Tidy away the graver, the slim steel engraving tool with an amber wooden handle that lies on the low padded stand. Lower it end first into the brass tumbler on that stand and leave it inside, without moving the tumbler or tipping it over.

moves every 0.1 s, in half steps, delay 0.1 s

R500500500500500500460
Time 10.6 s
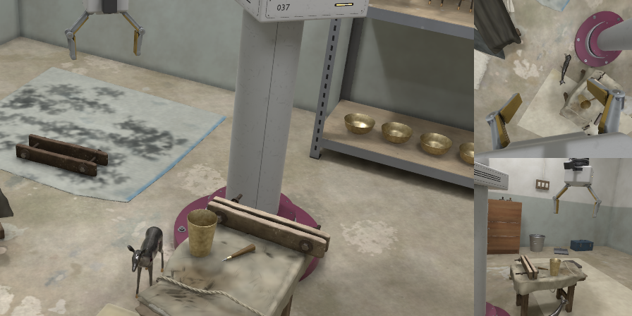C530 R431676665500600500593500537144

R510506495500504500460
R529518488500512498460
R558536473500522496500
R584556461500532494460
R607568450500536492460
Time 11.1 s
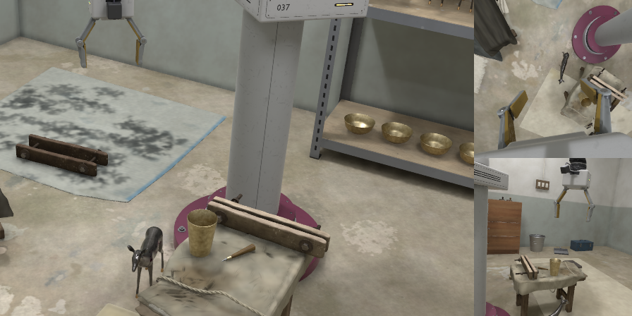C530 R437680663501600500596499529108

R615576446500536492460
R617576446502534494460
R617578448504532496471
R615578448506530498500
R615578450506528498500
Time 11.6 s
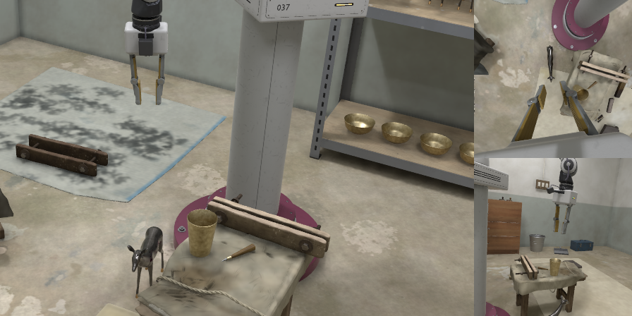C530 R461696651505600501600495504034

R613578448504526502500
R613580448504524504500
R611580448502524506500
R607580450502522508500
R603578448499522510500
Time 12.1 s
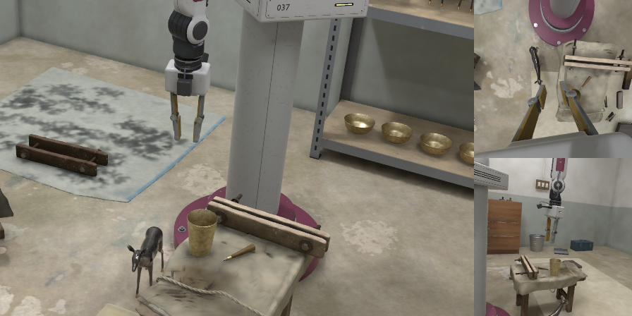C530 R486714641503600504599498484034

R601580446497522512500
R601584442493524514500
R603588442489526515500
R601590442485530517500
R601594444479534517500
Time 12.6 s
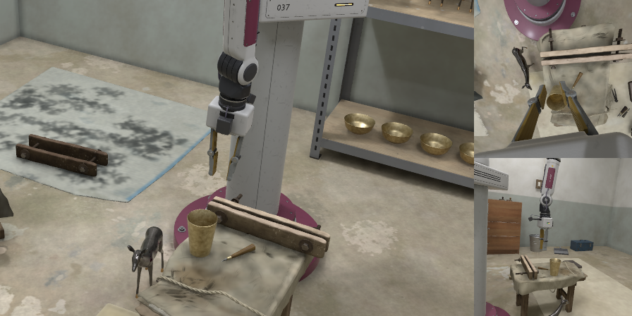C530 R509732630493600501594507467034

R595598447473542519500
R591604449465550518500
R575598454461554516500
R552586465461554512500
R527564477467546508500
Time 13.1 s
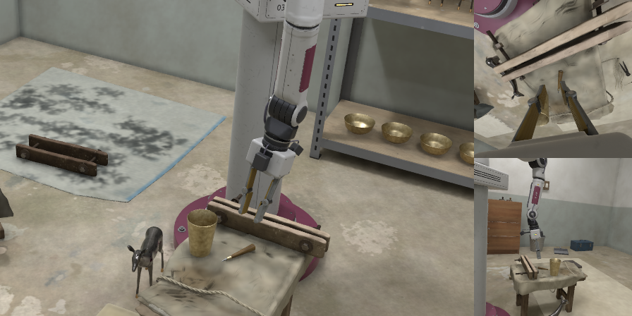C530 R528753620477596486576508436034

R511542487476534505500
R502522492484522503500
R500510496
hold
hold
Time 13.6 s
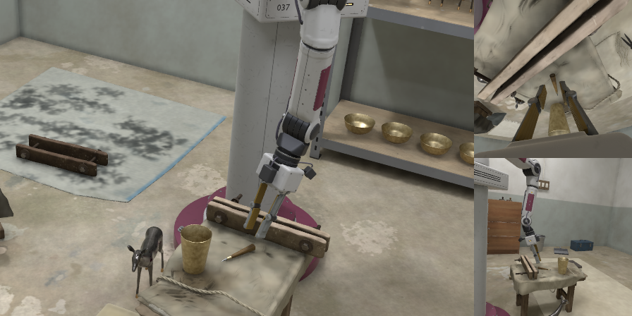C530 R530761618470593477561500421034

hold
hold
R500502500
R498516496
R496532494
R494548492
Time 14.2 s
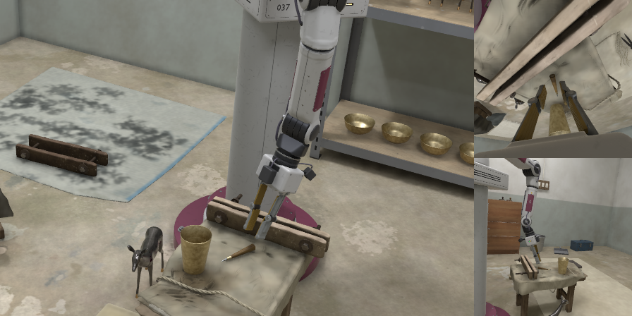C530 R530762617470593477561500421034

R492554494
R494546494
R496532496
R498516498
hold
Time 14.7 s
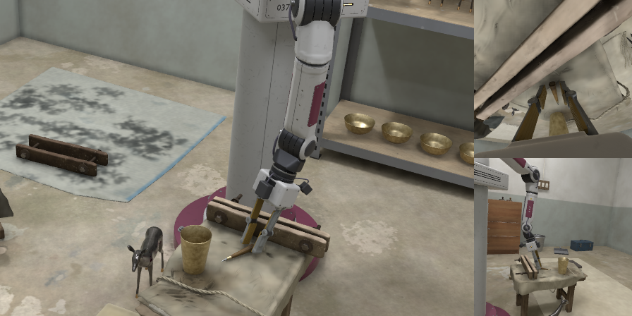C530 R529771616470593477561500421034

hold
R500500500500500500466
hold
hold
hold
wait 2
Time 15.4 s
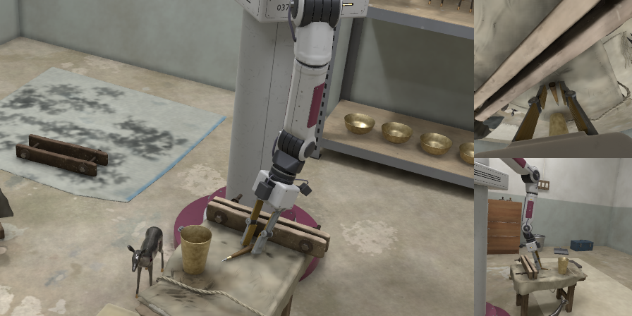C530 R529772616470593477561500421025

hold
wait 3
R500496500
R500488500
R498472500502500500500
R496452498504504498500
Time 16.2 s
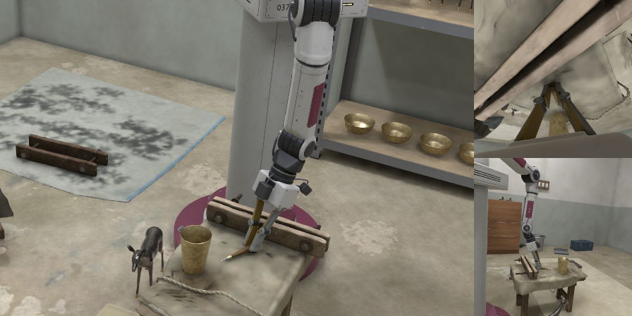C530 R529771616470593477561500421014

R488418495508514492500
R480390493511528487500
R472382490513542475500
R469392486514554467500
R465404484512560461500
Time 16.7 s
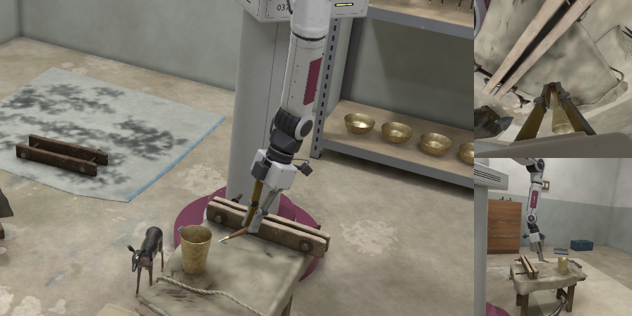C530 R526754615475596485551500414014

R463414478506562456500
R459422476503562454500
R453428473501562452500
R448434471497564448500
R442438467493566444500
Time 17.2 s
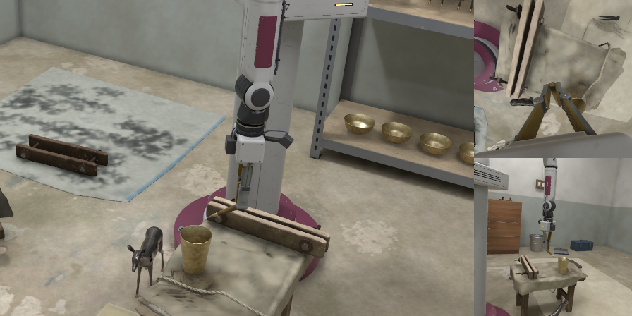C530 R518736610502600496507496400014

R432444456486570437500
R423450446478574429500
R419460441472574426500
R421472445468570426500
R434488456469556440500
